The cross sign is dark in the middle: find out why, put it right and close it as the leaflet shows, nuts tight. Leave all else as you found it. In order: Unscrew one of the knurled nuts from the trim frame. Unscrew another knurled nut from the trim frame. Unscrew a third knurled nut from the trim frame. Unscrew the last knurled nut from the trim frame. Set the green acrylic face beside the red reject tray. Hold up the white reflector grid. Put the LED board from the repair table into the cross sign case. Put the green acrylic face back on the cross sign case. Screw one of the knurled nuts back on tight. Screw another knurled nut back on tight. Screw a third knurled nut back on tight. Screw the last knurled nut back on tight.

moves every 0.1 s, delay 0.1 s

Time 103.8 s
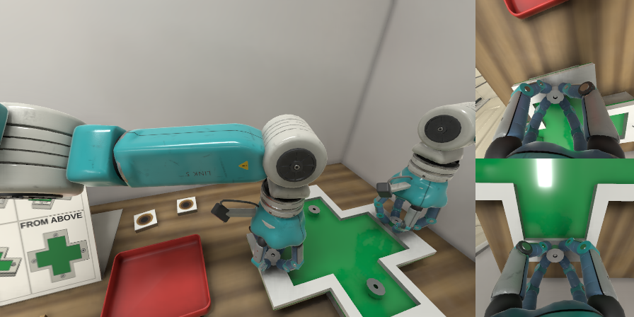C532 R581581319500600500530500595020t500483623i517500622m500517623r484500623e596495256 L514581300500600499419500558019t500517622i516500622m500484622r483500622e441529296 E522531

R499499499500469500500 L500499500501469500500t500490495i487500493m500514493r516500492
R499499499500488500500 L499498500501488500500t500491496i488500494m500512494r514500493
Rt500511495i487500494m500484492r516500492 Lt500490495i487500493m500514493r516500492
Rt500512494i485500493m499482491r518500491 Lt500489494i485500492m500516492r518500491
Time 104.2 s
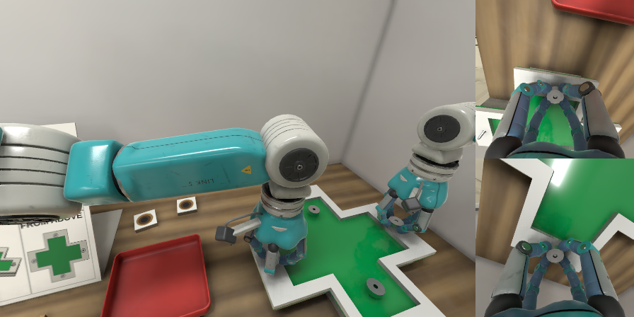C532 R581581319500600500502500600020t500484623i517500622m500517623r484500623e596495256 L514581300500600500406500533019t500517622i516500622m500484622r483500622e442531293 E522531

Rt500510495i488500494m500486493r514500493 Lt500491496i488500494m500512494r513500493
Rt500503498i496500498m500495498r505500498 L499499500500501500500t500497499i496500498m500504498r505500498
R500498500500505500500t500499500i501500500m500501500r499500500 L500498500500505500500t500501500i501500500m500499500r499500500
R500498500500524500500t500498500i502500500m500502500r498500500 L500498500500524500500t500502500i502500500m500498500r498500500
R500498500500544500500t500497500i503500500m500503500r497500500 L500499500500545500500t500503500i503500500m500497500r497500500
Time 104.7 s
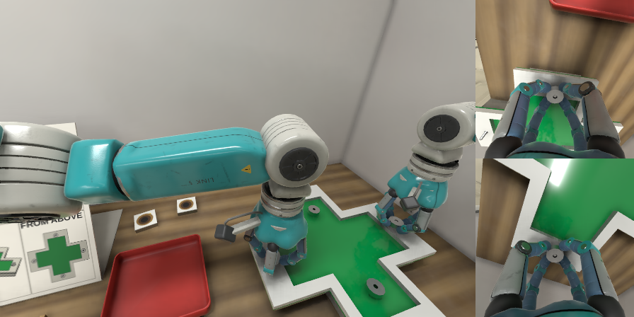C532 R581581319500600500517500599024t500482623i519500622m500519623r482500623e596495256 L514581300500600500412500547023t500519622i518500622m500482622r481500622e442530294 E522531

R500499500500554500500t500496500i504500500m500504500r496500500 L500499500500554500500t500504500i504500500m500496500r496500500
R500499499500556500500t500494500i506500501m500505500r494500500 L500498499500556500500t500503500r497500500
R500498499500556500500t500496500i504500501 L499498499500556500500
R500498499500556500500r497500500 L499498499500556500500t500501500i503500500m500498500r498500500
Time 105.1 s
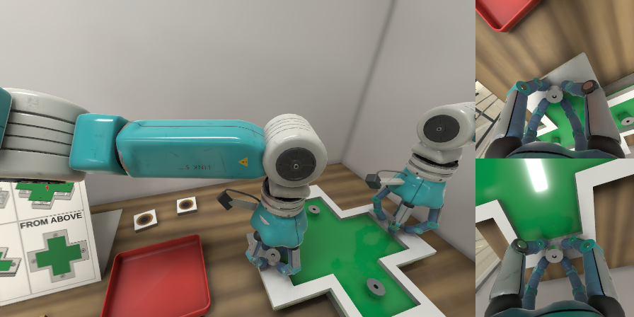C532 R581581319500600500583500555034t500476623i524500623m500523623r476500623e596495256 L514581300500600500473500596030t500522622i521500622m500479622r478500622e442522302 E522531

R500498499500557500500 L500498498500556500500t500502501m500498501
R500499499500557500500 L500499499500556500500m500498501r498500501
R500499499500556500500 L500499499500556500500i502500501m500498501
R499498499500556500500 L500498499500556500500t500501500
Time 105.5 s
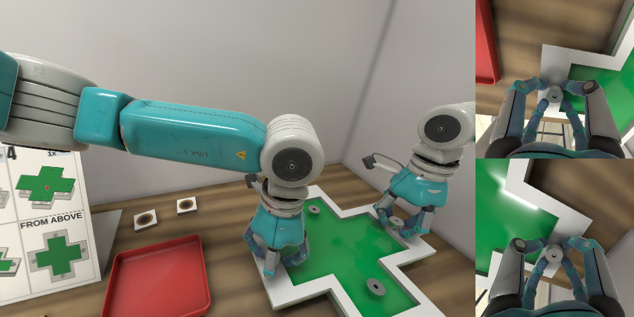C532 R581581319500600500597500475035t500476623i524500623m500524623r475500623e596495256 L514581300500600500553500585034t500524623i524500623m500477623r476500623e443515307 E522531

R499498499500556500500 L500498499500556500500
R500498499500556500500 L500498499500556500500m500499500
R500499499500556500500 L500498499500556500500
R500499499500556500500 L500499499500556500500
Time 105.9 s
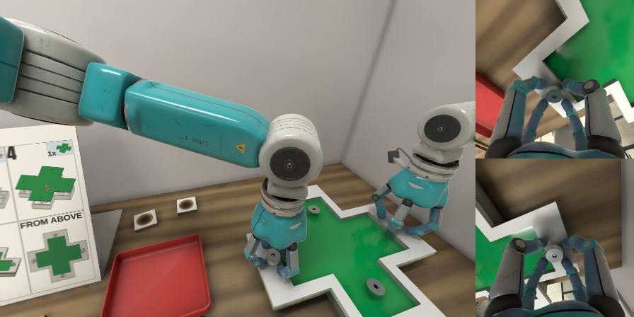C532 R581581319500600500547500412036t500476623i524500623m500524623r475500623e596495256 L514581300500600500598500518035t500525623i525500623m500476623r475500623e445508311 E522531

R499498499500556500500 L500499499500556500500
R499498499500557500500 L500498499500556500500
R500498500500557500500 L500498499500556500500
R500499499500556500500 L500499499500556500500
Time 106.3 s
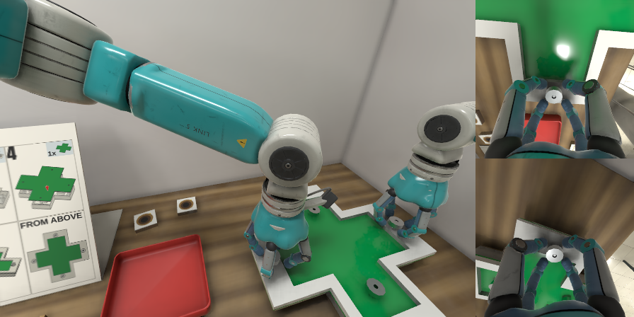C532 R581581319500600500466500406036t500476623i524500623m500524623r475500623e596495256 L514581300500600500579500439036t500525623i525500623m500475623r475500623e448501314 E522531

R499499499500556500500 L499499499500557500500
R500498499500556501500e500497502 L499498499500557500500
R500498499500556501500 L500498499500556500500
R500498499500556500500 L500499499500556500500
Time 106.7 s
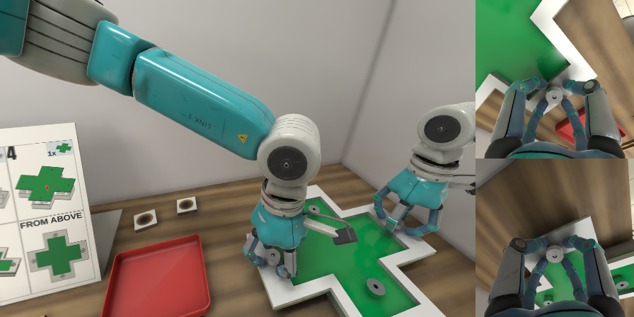C532 R581581319500600500408500462036t500476623i524500623m500524623r475500623e597494256 L514581300500600500508500400036t500525623i525500623m500475623r475500623e450496315 E522531

R499499499499556500500 L500499499501556500500
R499498500500556500500 L500498499500556500500
R499498500500556500500 L500498499500556500500
R500498499500553500500 L500498499500553500500
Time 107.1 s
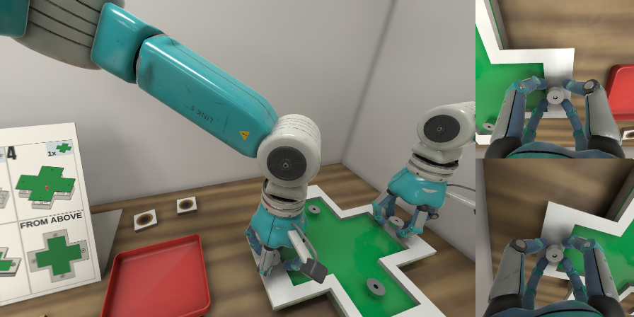C532 R581581319500600500409500542036t500476623i524500623m500524623r475500623e596494256 L514581300500600500432500427036t500525623i525500623m500475623r475500623e453491316 E522531

R500499499500534500500 L500499498500533500500
L500499500500512500500
hold
R499498499
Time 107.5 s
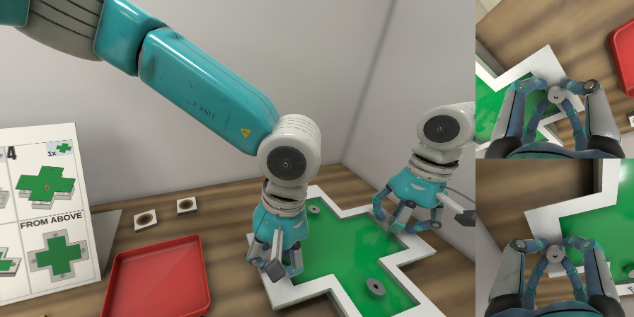C532 R581581319500600500426500567036t500476623i524500623m500524623r475500623e596494256 L514581300500600500413500450036t500525623i525500623m500475623r475500623e454490316 E522531

Rt500504500i496500500m500496500r505500500 Lt500496500i495500500m500504500r504500500
R500498499t500505500i495500500m500495500r506500500 Lt500495500m500505500r505500500
Rt500505500i495500500m500495500r506500500 L499498499t500495500i494500500m500505500r505500500
R500498499500499500500t500505500i495500500m500495500r506500500 L499498499501499500500t500495500i494500500m500505500r506500500
Rt500501500i499500500m500499500r502500500 Lt500499499i498500499m500501499r502500499
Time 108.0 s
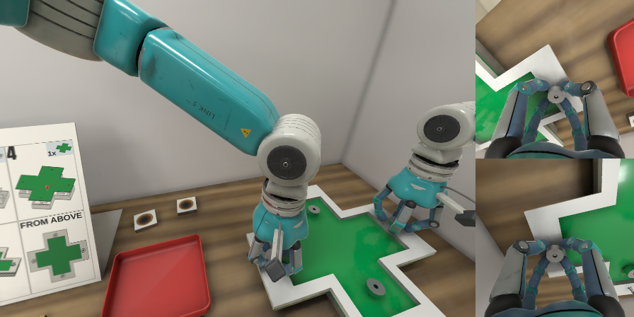C532 R581581319500600500426500567026t500481623i520500623m500520623r481500624e596494256 L514581300500600500413500450026t500520623i520500624m500480623r480500623e454490316 E522531

R499498499500499500500t500504498i493500497m500493497r508500497 L500499499500499500500t500496498i494500497m500506497r507500497
R499498499500495500500t500509495i486500493m500486493r514500492 L500499499500495500500t500494497i492500496m500508496r509500495
R499498499500476500500i486500493r514500492 L500498499500476500500r509500496
R500498499500456500500 L500498499500456500500t500493497i491500496m500508497r510500496
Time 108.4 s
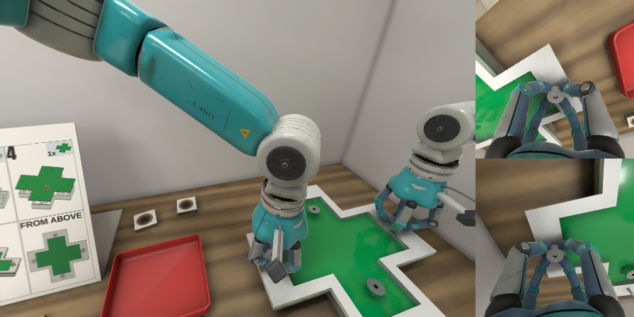C532 R581581319500600500421500561020t500484622i517500622m500517622r484500623e596494256 L514581300500600500418500443022t500518623i517500622m500483622r482500623e453491316 E522531

R500498499500447500500t500508497r513500494 L500498499500447500500t500492496i490500495m500509496r512500494
R500498499501445500500 L500498498500445500500i489500494m500510495r513500494e492513498
R500498499501444500500 L500498498500444500500i489500495
R500498499500444500500 L500498498500444499500t500492497i489500495m500511495r514500494
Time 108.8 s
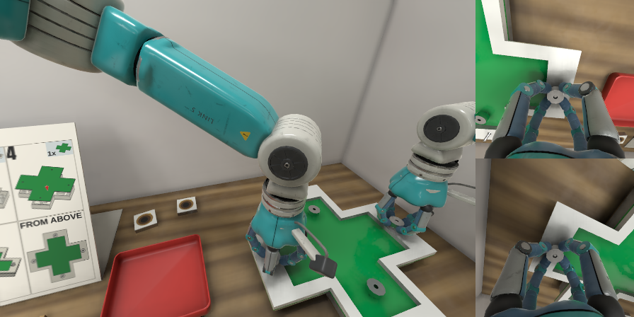C532 R581581319500600500401500488019t500484622i517500622m500517622r484500623e596494256 L514581300500600500481500402020t500517622i516500622m500483622r482500623e451496315 E522531

R500498499500444500500 L500498498500444499500t500490496i487500494m500513494r516500493
R500498499501444500500 L500498498500444500500t500489495i485500492m500515492r518500491
R500498499501444500500 L500498498500444500500t500489494i484500491m500516491r518500490
R500498499501444499500 L500498498500444500500
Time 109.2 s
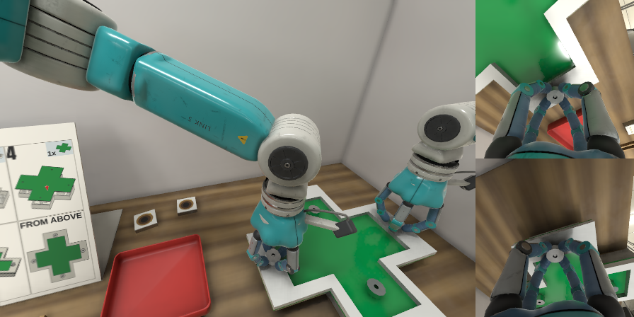C532 R581581319499600500442500418019t500484622i517500622m500517622r484500623e596495256 L514581300500600500560500420020t500517622i516500622m500483622r482500623e448501314 E522531

R500498499500444499500 L500498498500444499500
R500498499500444500500 L500498498500444499500
R500498499500445500500t500508496i487500494m500487494r514500493 L500498498500445500500
R500498499501445500500i488500494m500488494r513500493 L501498498500445500500
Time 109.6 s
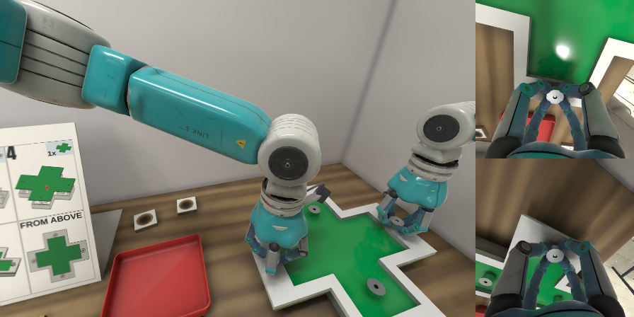C532 R581581319500600500521500402019t500484622i517500622m500517622r484500623e596495256 L514581300500600500599500490019t500517622i516500622m500484621r483500622e445506312 E522531

R500498499501444500500 L501498498500444500500
R500498499500444500500r513500494 L501498498500444500500
R500498499500444500500i487500494m500487494r514500493 L501498498500445500500
R500498499500444500500 L501498498501445499500
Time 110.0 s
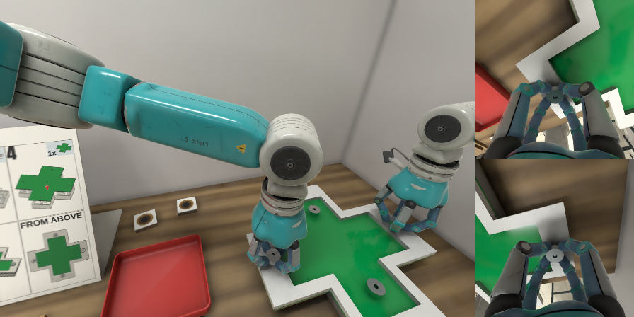C532 R581581319500600500586500449019t500484622i517500622m500517622r484500623e596495256 L514581300500600500575501566019t500517622i516500622m500484621r483500622e443513309 E522531

R500498499501444500500 L501498499501444499500
R500498500501444500500 L500498499500444500500
R500499499500444500500t500509495i486500493 L500498499500444500500e498520485
R500499499500444500500t500510494i484500492m500485492r517500491 L500499499500444500500
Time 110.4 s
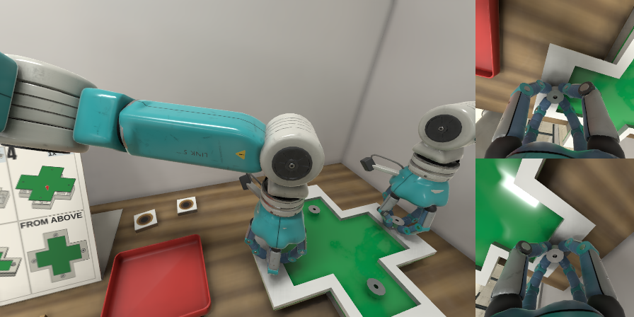C532 R581581319500600500596500528019t500484622i517500622m500516622r484500623e596495256 L514581300500600500502500600019t500517622i516500622m500484621r483500622e442520304 E522531

R500499499500444500500t500512494i482500491m500483491r518500490 L500499499500445500500
R500498499501445500500 L500499499500445500500
R500498500501445499500 L500499500501444500500
R499499500500448499500 L500499500501448500500
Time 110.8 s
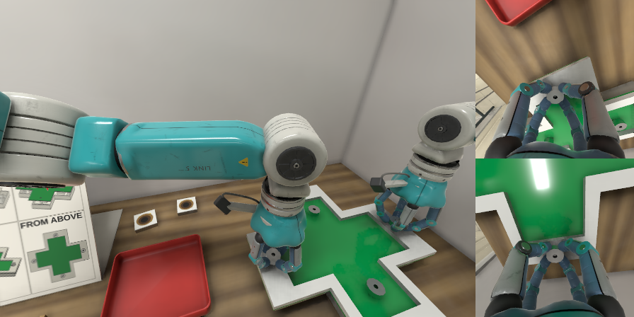C532 R581581319499600500544500590019t500484622i516500622m500516622r484500622e597495256 L514581300500600499428500569019t500517622i516500622m500484621r483500622e442528297 E522531

R499499499500467500500 L499499500500467500500
R500498499500488500500 L499499500500488500500
R500498500500498500500t500509495i485500492m500486493r515500492 Lt500491496i487500494m500513494r514500493
Rt500507496i488500494m500489495r512500494 Lt500492497i489500495m500511495r512500495
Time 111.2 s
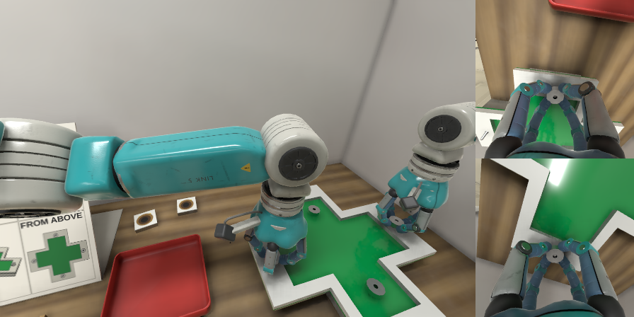C532 R581581319500600500506500600019t500484622i516500622m500516622r484500622e596495256 L514581300500600500407500536019t500517622i516500622m500484621r483500622e442530294 E522531

Lt500493497i490500495m500510495r511500495
L500498500
R500496499 L500496500t500491496i488500494m500513494r514500494
R500494499 L500494500t500490495i486500493m500514493r515500492
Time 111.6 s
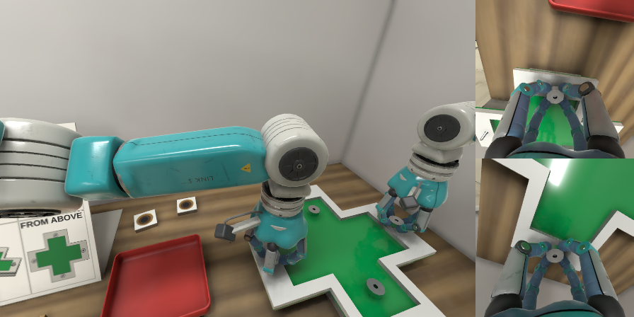C532 R581581319500600500506500600019t500484622i517500622m500516622r484500623e597495256 L514581300500600500407500536020t500517622i516500622m500484621r483500622e442530294 E522531

Lt500489494i484500492m500516492r517500491
hold
L499498499
hold
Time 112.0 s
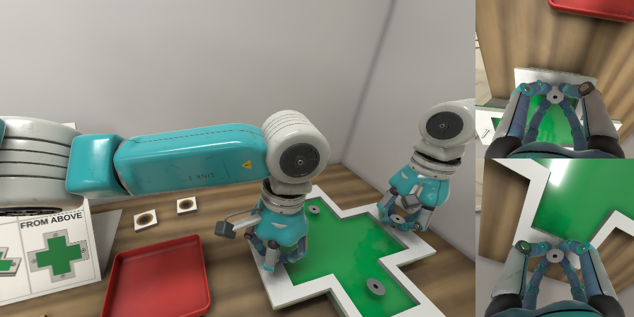C532 R581580319500600500506500600019t500484622i517500622m500517622r484500623e597494256 L514580300500600500407500536019t500517622i516500622m500484621r483500622e442530294 E522531

R499497499 L500497499500501500500t500491495i487500493m500513493r514500493
R499491499500498500500 L500492500500507500500t500493497i490500495m500511495r511500495
R497485499500495500500 L502486500500514500500
R487488497500494500500 L512489503500520500500
R477495493500493500500 L522495506500524500500m500510495
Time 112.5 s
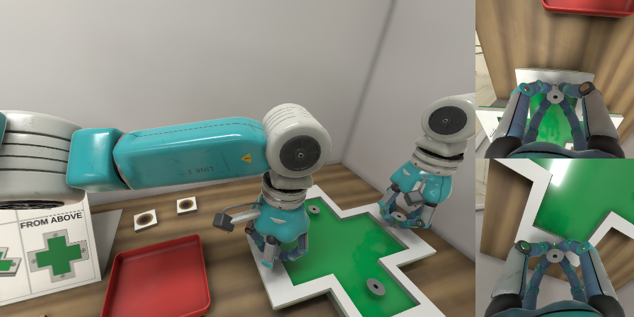C532 R580576319500600500502500600019t500484622i517500622m500517622r484500623e598491256 L515577301500600500413500549020t500517622i516500622m500484621r483500622e444527297 E522531

R473502491500492500500 L526501507500525500500t500492496
R476506492500493500500 L524505506500524500500
R482510494500494500500 L517509504500520500500
R490512496500495500500 L509512502500516499500t500491495i488500494m500512494r513500493
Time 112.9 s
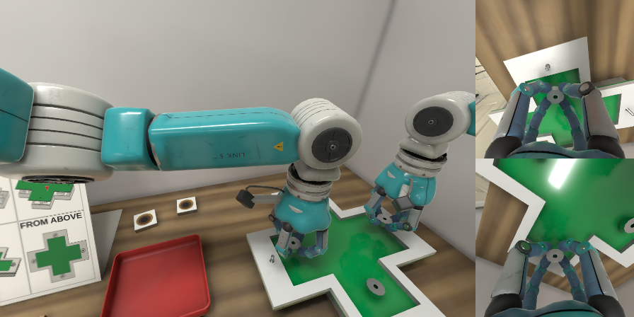C532 R570578316500600500491500600019t500484622i517500622m500516622r484500623e596493257 L525578303499600500436500577020t500517622i516500622m500484621r483500622e454521299 E522531

R496514498500496500500 L503514500500512499500t500492496i490500495m501511495r511500494
R498513499500497500500 L501513499500510500500
R499507499 L500508499r511500495
R500502499
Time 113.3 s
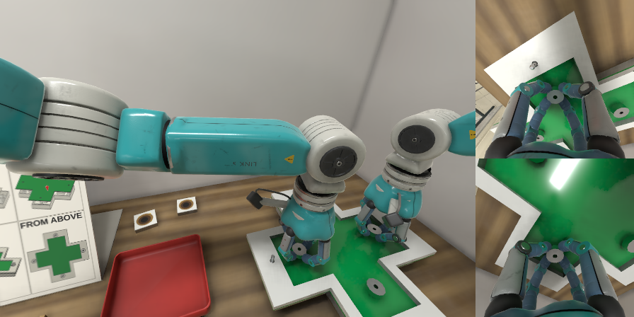C532 R568584315500600500485500599019t500484622i517500622m500516622r484500622e593496257 L527585304500600500450500586020t500517622i516500622m500484621r482500622e455522298 E522531

Li489501495r512501495
Li490501496
Rt500509496i485500492m499486493r514500493
Rt500510495i483500491m499484492r516500492
Rt500505498i491500497m500492497r508500497 Lt500496499i495500498m500506498r506500498
Rt500499500i500500501m500500501r500500501 Lt500500499i500500499m500501500r501500500
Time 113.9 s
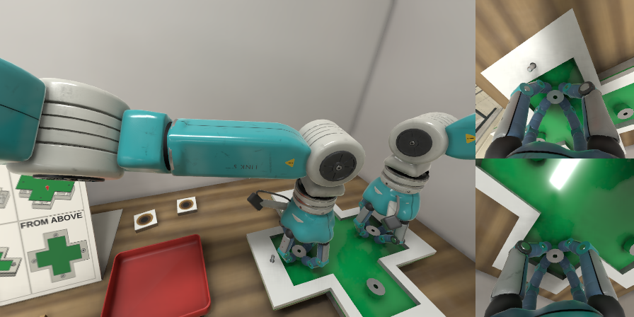C532 R568584316500600500486500599019t500484622i517500622m500516622r484500622e593496257 L527585304500600500450500586020t500517622i516500622m500484622r482500622e455522298 E522531

Rt500498500i502500500m500502500r498500500 Lt500501500i501500500m500499500r499500500
Rt500497500i503500500m500503500r497500500 Lt500502500i503500500m500497500r497500500
Rt500497499i504500499m500504499r496500499 Lt500503500i504500500m500496500r496500500
Rt500492500i509500500m500509500r490500500 Lt500509500i509500500m500491500r491500500
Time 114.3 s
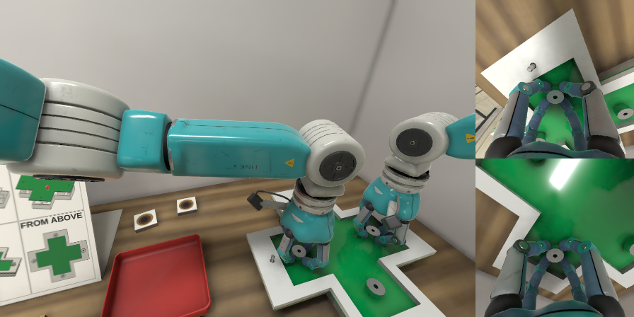C532 R568584315500600500486500599025t500481622i519500622m500519622r482500622e594496257 L527585304500600500450500586026t500520622i519500622m500481622r479500623e455522298 E522531

Rt500486501i518500500m500518500r480500500 Lt500514501i515500501m500486501r487500500
Ri519500500m500519500r479500500 Lm500487501r488500500
Rt500492501i517500500m500517500r482500500
Rt500495501i507500501m500508501r485500501 L500499499500501500500t500503500i506500500
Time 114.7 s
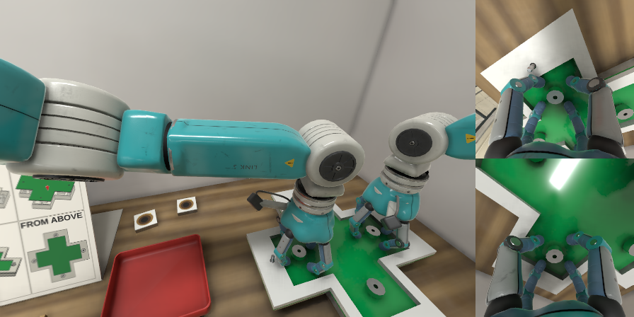C532 R568584315500600500485500599056t500468623i537500622m500537622r468500621e593496257 L527585304500600500450500586052t500533623i530500623m500468623r467500623e455522298 E522531

Ri499500501m500499501r486500502 Li507500501
Ri495500501m500496501r486500502 Li508500501
Rt500498500m500495500 Li509500501
Rt500501500i498500500m500498500r492500502 Li509500501
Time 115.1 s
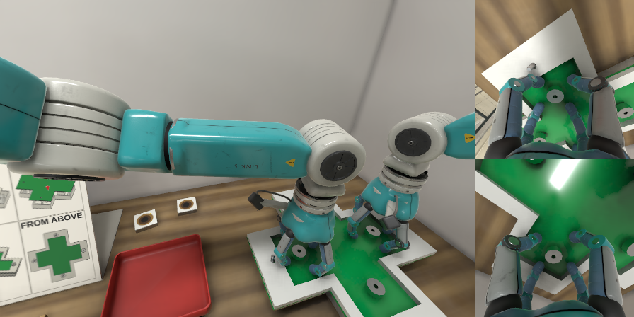C532 R567584315500600500485500599059t500465623i536500623m500536623r466500622e593496257 L527585304500600500450500587055t500535623i530500622m500466623r465500623e456522298 E522531

R503498500500501500500t500506499i494500499m500493499r504500501 L499495500501505499500i510500502
R503494500500502501500t500501500i499500500m500499500r498500502 L498488500501515499500i511500502
R503490500500503501500 L497482500501526498500
R501488499500504502500 L497478498502535497500i504500500
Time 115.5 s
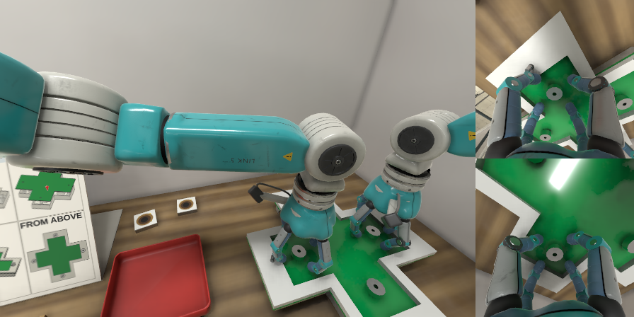C532 R568582315499600500488500599054t500467623i534500623m500534623r466500623e595495257 L527580304502600501470500595055t500535623i539500624m500466623r465500623e453519301 E522531

R501487499499506502500 L494481499503540496500i497500499
R504487499499507503500r501500500 L490490500503544496500i495500499
R507488499499509504500 L487497500504546497500i495500500
R510490499498512504500 L486500500505546497500i497500500
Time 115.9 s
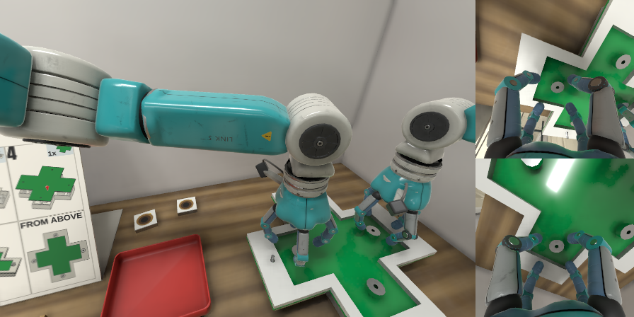C532 R570578315495600499499501600055t500466623i534500623m500534623r465500624e598493256 L523576304508600502532495595055t500535623i536500623m500466623r465500623e447514307 E522531

R514493499497514505500 L486500500506546497500
R517497498497515506500 L486500500507546497500
R519499498497516506500 L486500499507546498500
R519501497496516505500 L486500499508546498500
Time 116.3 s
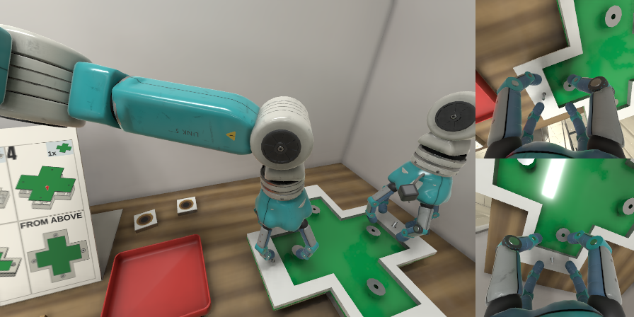C532 R577577315486599496521506598055t500466623i534500623m500534623r465500624e602493253 L517577305515599504584485552055t500535623i535500623m500466623r465500623e439509312 E522531

R517501498496515505500 L486500500509546498500
R515500498496513504500 L486501500510545498500
R514500499497511503500 L487500500510543498500
R512500499497510503500 L488500500509539499500
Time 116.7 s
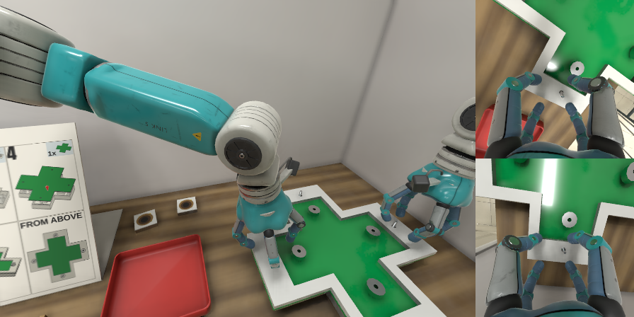C532 R583577315479598494539514591055t500466623i534500623m500534623r465500624e603495252 L512577305522597506597479486055t500535623i535500623m500466623r465500623e432503315 E522531

R510500498497508503500 L490500500508532499500
R507500498498506502500 L492500500507524499500
R505500499499504501500 L495499499504515500500
R502499499 L498499499502507500500
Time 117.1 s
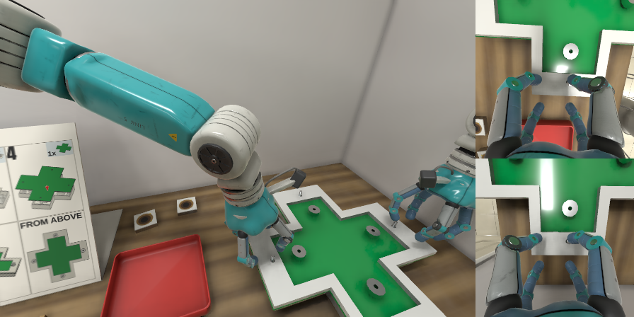C532 R587578314475597493547518586055t500466623i534500623m500534623r465500624e602497251 L508578305525597506585481450055t500535623i535500623m500466623r465500623e429499317 E522531

R500498499500501500500
hold
hold
Lt500513501i508500501
hold
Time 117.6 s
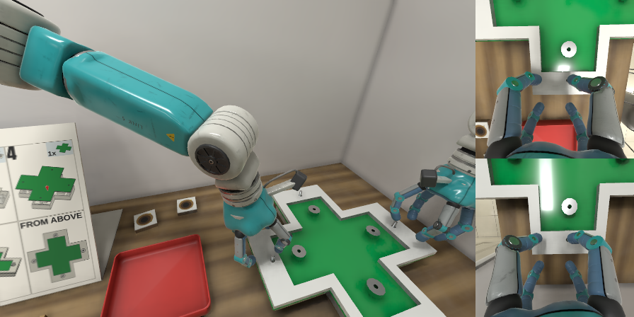C532 R587578314475597494548518586055t500466623i534500623m500534623r465500624e603497251 L508578305525597507584482448056t500535623i535500623m500466623r465500623e429499317 E522531

Lt500513500i508500500
Lt500513499i508500500
Lt500513498i508500500
Lt500513498i508500500
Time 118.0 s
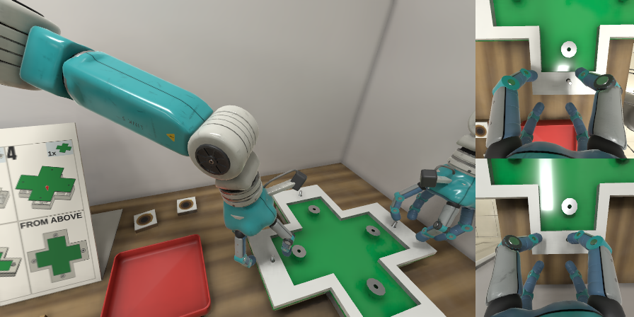C532 R587578314475597494548518586055t500466623i534500623m500534623r465500624e603497251 L508578305525597507584482449074t500553624i545500624m500466623r465500623e429499317 E522531

Lt500513497i508500499
Lt500513496i508500499
Lt500512496i508500499
Lt500511496i508500499
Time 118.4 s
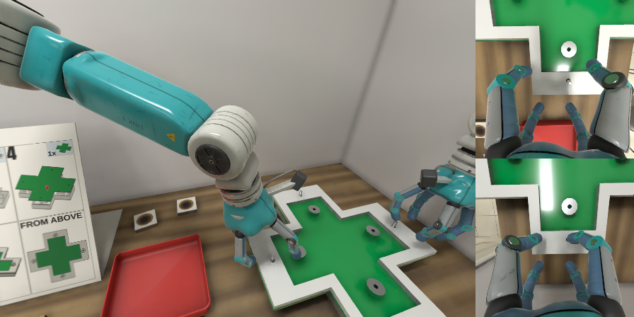C532 R587578314475597494548518586055t500466623i534500623m500534623r465500624e603497251 L508578305525597507584482449090t500570620i555500623m500466623r465500623e429499317 E522531

Lt500508497i508500498
Lt500506498i508500498
Rt500491500i507500500 Lt500505498i508500498
Rt500487501i508500501 Lt500504498i508500497
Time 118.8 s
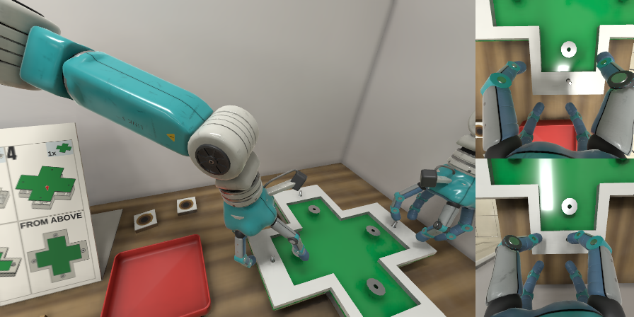C532 R587578314475597494548518586056t500465623i534500623m500534623r465500624e603497251 L508578305525597507584482449100t500580616i564500622m500466623r465500623e429499317 E522531

Rt500487500i508500500 Lt500504498i508500497
Rt500487499i508500500 Li508500497
Rt500487499i508500500 Lt500503499i508500497
Rt500487498i508500500 Lt500503498i508500496
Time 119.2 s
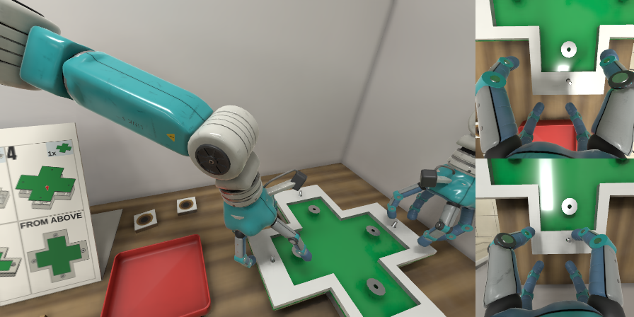C532 R587578314475597494548518586073t500448623i544500624m500534623r465500624e603497251 L508578305525597507584482449104t500583615i573500618m500466623r465500623e429499317 E522531

Rt500487497i508500499 Lt500503499i507500497
Rt500487496i508500499 Lt500503499
Rt500488496i508500499 Li503500499
Rt500489496i508500499 Lt500503498i503500499
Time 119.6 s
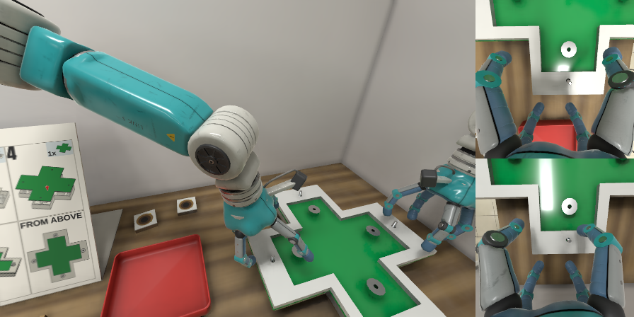C532 R587578314475597494548518586089t500432620i554500623m500534623r465500624e603497251 L508578305525597507584482449107t500587614i581500615m500466623r465500623e429499317 E522531

Rt500492497i508500498 Lt500504498
Rt500494498i508500498 Li503500499
Rt500496499i508500498 Lt500503497
Rt500497499i508500498 Lt500504497i503500499
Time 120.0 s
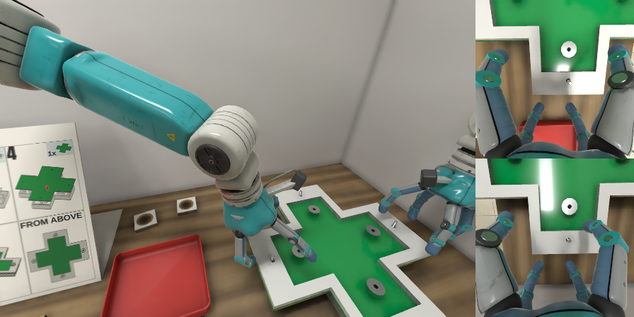C532 R587578314475597494548518586099t500422616i563500621m500534623r465500624e603497251 L508578305525597507584482449112t500591611i583500614m500466623r465500623e429499317 E522531

Rt500497499i508500497
R500500499t500497499i508500497 Lt500505496i503500499
R500505499t500497499i508500497 L499504499i503500499
R500511499t500497499i508500497 L499511498t500503497
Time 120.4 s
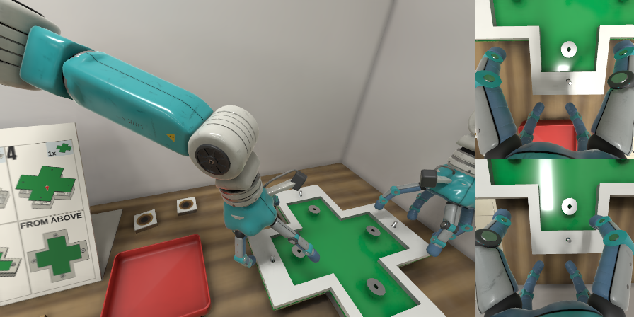C532 R587578314475597494548518586103t500418615i572500618m500534623r465500624e602497251 L508578305525597507584482449117t500596607i587500613m500466623r465500623e429500317 E522531

R500515500t500497499i507500497 L499516498i503500498
R500516500500499500500t500497499i505500498 L499517498i503500498
R499516499t500497498i504500498 L500516499
R499514498t500497499i503500499 L501514499500500500500
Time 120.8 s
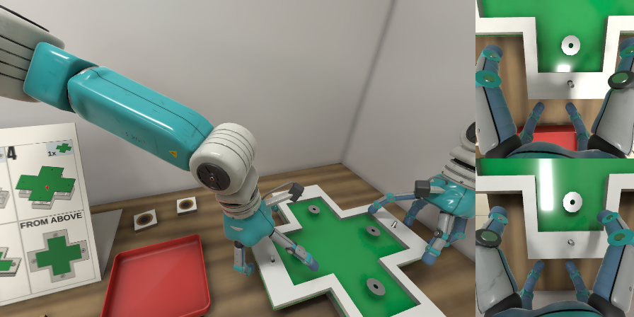C532 R587585315475597493547518586107t500414614i580500616m500534623r465500624e596502253 L508585305525597507584482449119t500598605i590500612m500466623r465500623e430504315 E522531

R498510499t500497498i503500499 L501511499i502500499
R497506499t500497498 L502507500i502500499
R495502498t500497498i503500499 L504502501i502500499
R494500497 L506500500i502500498
